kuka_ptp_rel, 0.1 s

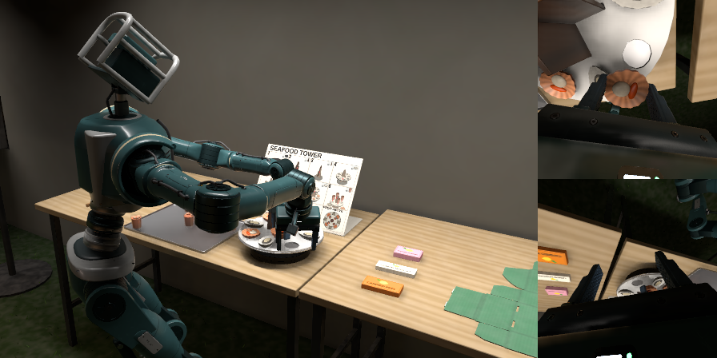R joints 103 82 -109 115 -80 68 -35, 402 -330 947, 13 29 -95, -91 42 0, 82. L joints 70 -7 -77 63 65 -94 72, 475 -94 873, 0 0 -100, 9 -100 0, 59. Torso joints 395. Base. Camera -181 -1388 1543, 40 86 -32, 90 -43 0

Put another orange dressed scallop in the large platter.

L: PTP_REL {A1 0.54, A2 -2.28, A3 -0.15, A4 -5.16, A5 0.16, A6 1.14, A7 -5.25}
L: GRIP(56.2)
